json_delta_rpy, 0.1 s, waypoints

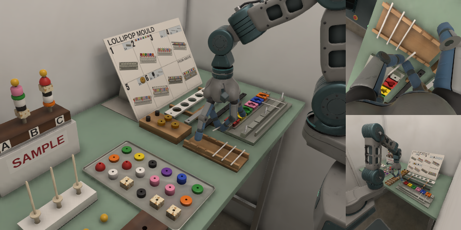R 494 38 927, -12 1 -99, 97 -20 -12, 0, tips 0 -9 157, 97 0 156, 0 9 158, -105 0 153. Base. Camera 143 758 1434, 51 -68 -52, -79 -62 4

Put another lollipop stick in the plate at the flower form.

{"arm": {"position": {"x": -3.9, "y": -15.1, "z": -3.3}, "rotation": {"roll": -0.3, "pitch": -0.3, "yaw": -4.8}, "thumb": {"thumb_x": 0.0, "thumb_y": 5.7, "thumb_z": -2.5}, "index": {"index_x": 0.1, "index_y": 0.0, "index_z": -0.1}, "middle": {"middle_x": 0.0, "middle_y": -10.6, "middle_z": -5.4}, "ring": {"ring_x": -3.7, "ring_y": 0.0, "ring_z": -2.8}}}
